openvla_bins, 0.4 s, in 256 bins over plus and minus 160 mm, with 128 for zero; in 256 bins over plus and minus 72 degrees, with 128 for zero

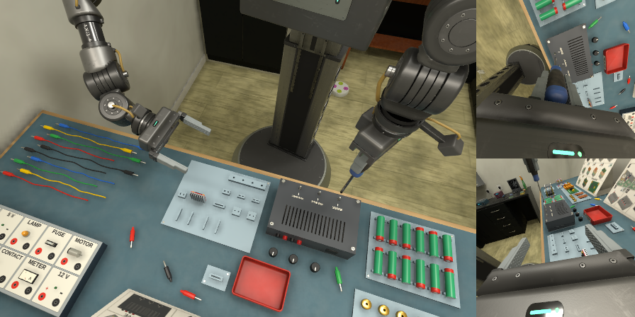R -106 -24 669, 89 46 0, -40 78 -47, 110. L 249 6 541, 1 52 85, -79 53 -31, 29. Base. Camera 719, -2 -53 -85

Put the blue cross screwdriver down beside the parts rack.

128 128 128 128 128 128 255 86 123 132 128 140 148 0 128 128 128
